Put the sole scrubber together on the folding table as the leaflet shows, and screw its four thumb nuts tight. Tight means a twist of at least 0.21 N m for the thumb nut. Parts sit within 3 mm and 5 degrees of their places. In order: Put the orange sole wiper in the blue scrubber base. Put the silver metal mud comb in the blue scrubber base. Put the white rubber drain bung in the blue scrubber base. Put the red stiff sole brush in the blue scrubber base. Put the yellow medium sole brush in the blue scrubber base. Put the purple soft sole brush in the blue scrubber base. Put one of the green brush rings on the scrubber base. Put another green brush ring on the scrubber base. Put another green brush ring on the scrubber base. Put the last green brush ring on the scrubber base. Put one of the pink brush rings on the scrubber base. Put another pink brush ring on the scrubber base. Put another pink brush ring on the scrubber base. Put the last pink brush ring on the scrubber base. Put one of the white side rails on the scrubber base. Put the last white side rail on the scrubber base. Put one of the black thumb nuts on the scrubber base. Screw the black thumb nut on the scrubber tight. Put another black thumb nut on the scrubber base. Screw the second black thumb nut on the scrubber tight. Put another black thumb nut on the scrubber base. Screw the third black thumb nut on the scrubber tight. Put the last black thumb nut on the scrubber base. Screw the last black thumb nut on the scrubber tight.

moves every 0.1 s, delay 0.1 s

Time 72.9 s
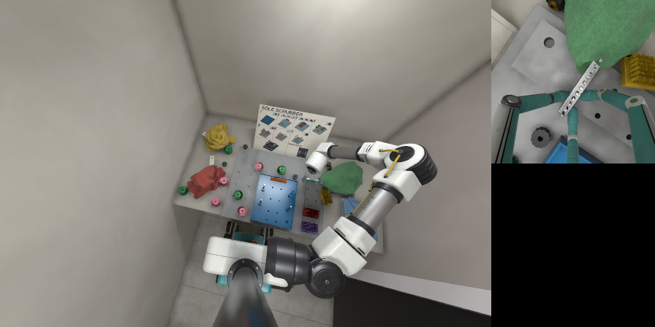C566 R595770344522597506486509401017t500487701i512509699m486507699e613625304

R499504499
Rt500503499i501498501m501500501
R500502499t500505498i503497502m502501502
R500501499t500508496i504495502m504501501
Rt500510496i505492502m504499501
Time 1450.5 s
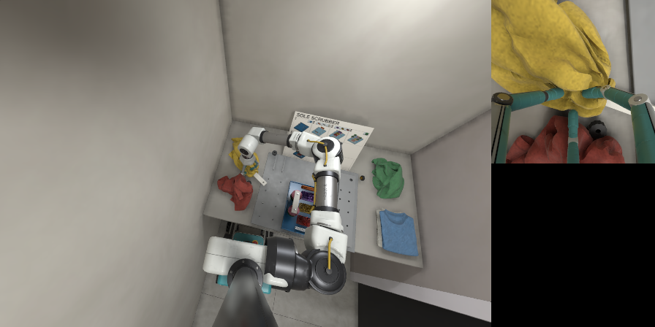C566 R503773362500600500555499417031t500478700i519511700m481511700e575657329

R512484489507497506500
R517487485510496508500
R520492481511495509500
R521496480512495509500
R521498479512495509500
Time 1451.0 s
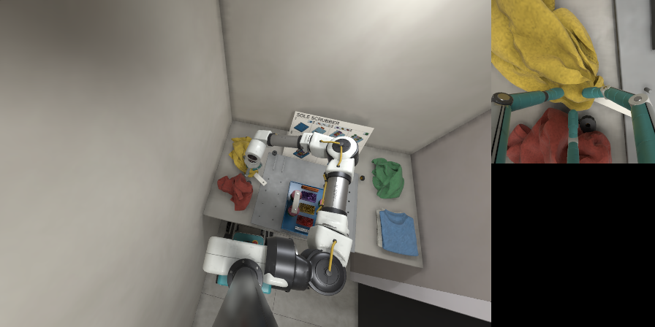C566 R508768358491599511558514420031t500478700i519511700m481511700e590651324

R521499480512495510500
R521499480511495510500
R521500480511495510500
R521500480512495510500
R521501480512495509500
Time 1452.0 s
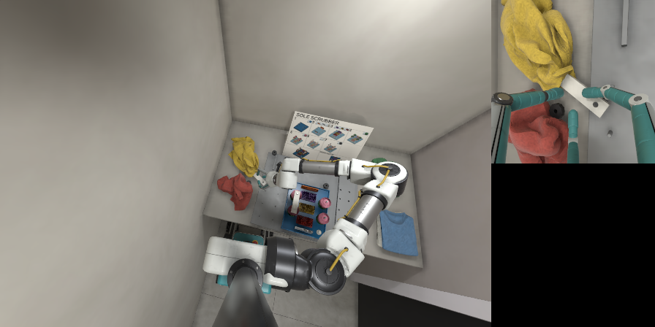C566 R522767346464586537559552439031t500478700i519511700m481511700e622657300

R507500493504498503500
R504500496
hold
hold
hold
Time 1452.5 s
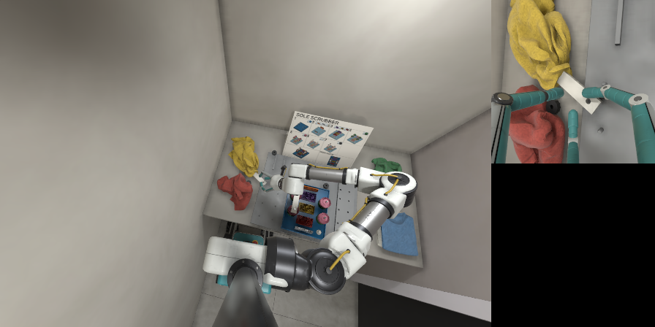C566 R524767345460582540559557442031t500478700i519511700m481511700e625658296

Rt500493500i506504500m494503500
hold
hold
hold
hold
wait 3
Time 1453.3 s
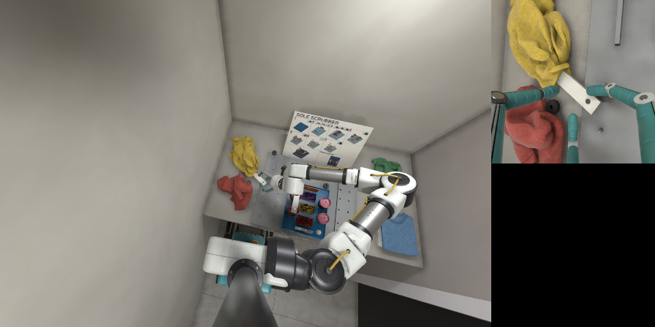C566 R524767345460583540559556442045t500471700i525515700m475514700e625658296

hold
R497501501500500499500
R495502503498501498500
R493505505496501496500
R491506507495502495500
R490508509494502493500
R489508511493502493500
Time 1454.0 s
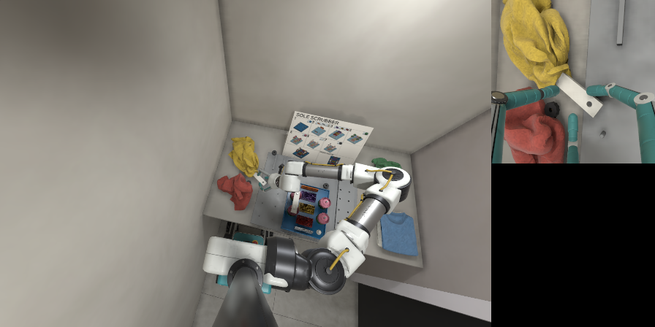C566 R523769346464586537560552439045t500471700i525515700m475514700e622658300

R489509510494502493500
R490510508495502495500
R493510505497501496500
R496510503498501498500
R498508501
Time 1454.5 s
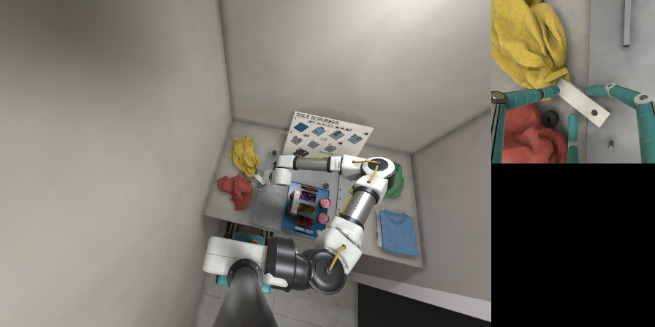C566 R520774350472591531562542434045t500471700i525515700m475514700e612658310

R499507500
hold
Ri502501501
Ri503504502
Ri505506503
Ri506508503
Ri507510503
R498502500i508512503
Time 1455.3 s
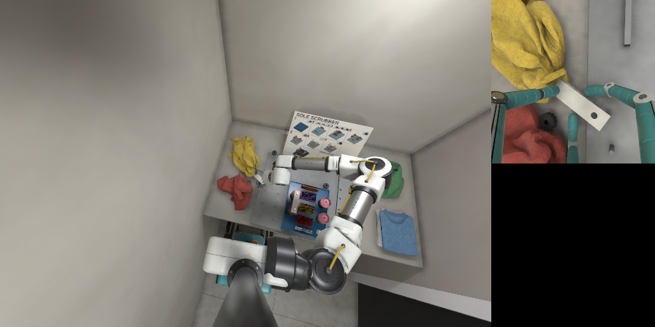C566 R520775350472591531562542434044t500471700i524513699m475514700e611659311

R496501503i509513503
R494501504i510513503
R493503506i510512503
R494505505i511508503
R496507504i511502503
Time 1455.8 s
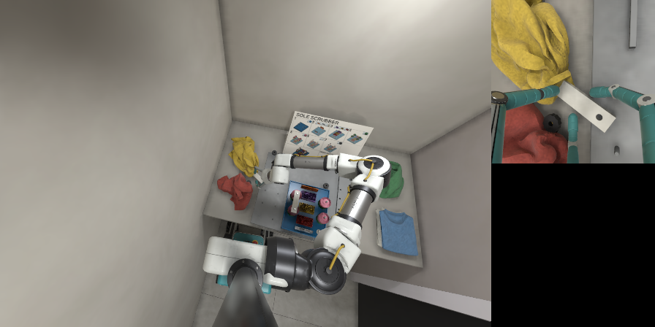C566 R519775352473591531562541434048t500471700i525521699m475514700e610659312

R498509502i510495503
Ri509491503
Ri505493503
Ri500501502
Ri494510500
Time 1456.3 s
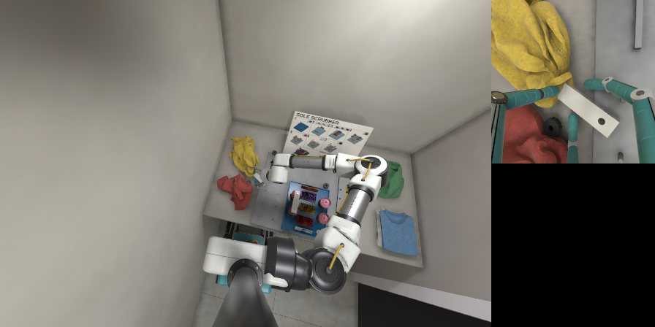C566 R518777352473591531562541434047t500471700i531506701m475514700e609660312

Ri491515497
Ri494517496
Ri498519496
Ri503519498
Ri508518502
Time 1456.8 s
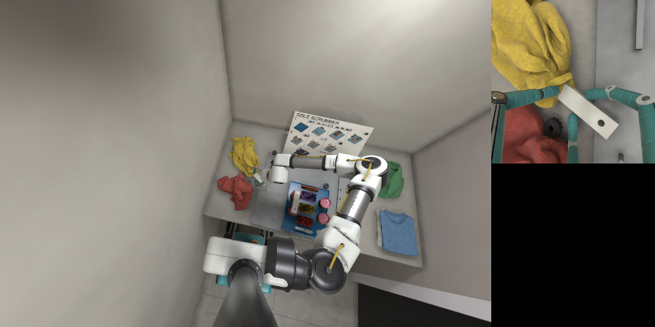C566 R518776353472591531562542434043t500471700i519517695m475514700e610660312

Ri510511504
Ri509502505
Ri508495505
Ri508490504
Ri509490504
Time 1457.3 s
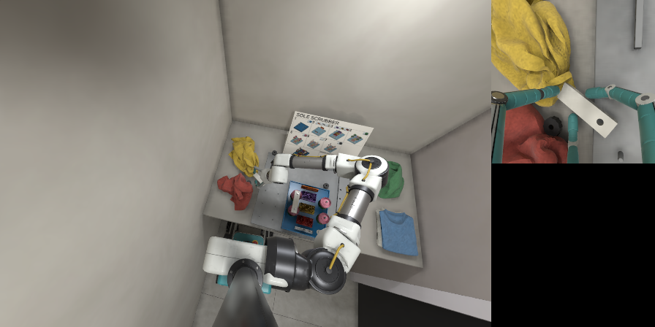C566 R518776352472591531562542434043t500471700i522512698m475514700e610660312

Ri509496504
Ri506506504
Rt500487500i501517502
Ri500521499
Rt500489500i500521496
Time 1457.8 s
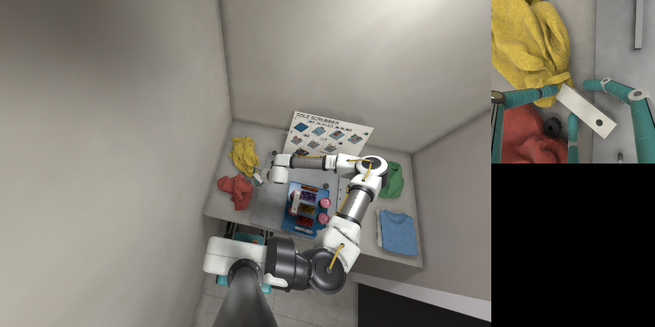C566 R518777352472591531562542434050t500464700i529507702m475514700e610660312

Ri500520496
Ri500520496
Ri501519500
Ri501516504
Ri496506504
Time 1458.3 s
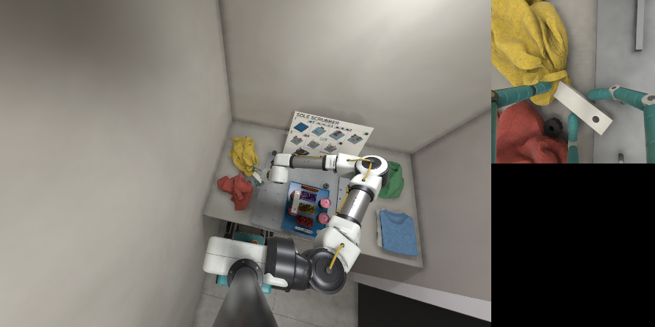C566 R518776353472591531562542434053t500458700i522518695m475514700e610660312

Ri494498504
Ri495493504
Ri501491504
Ri511494504
Ri520500503
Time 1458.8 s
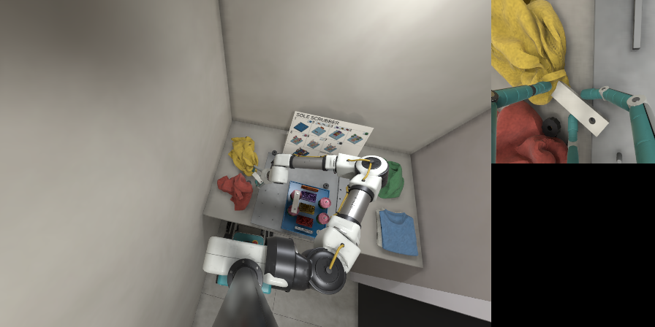C566 R518777352472591531562541434048t500458700i519508701m475514700e610660312

Ri509505500
Ri505512498
Ri500517497
R500498500i500517497
R499498501i502518498
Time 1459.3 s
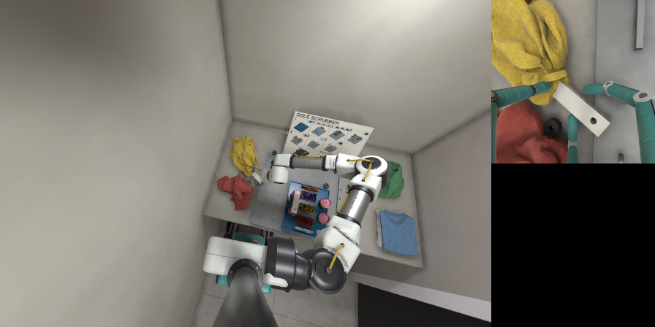C566 R518777352472591531562542434052t500458700i523513697m475514700e610660312

R497499503i504519501
R497500505i504514503
R497501504i500505504
Ri499495504
Ri501486504
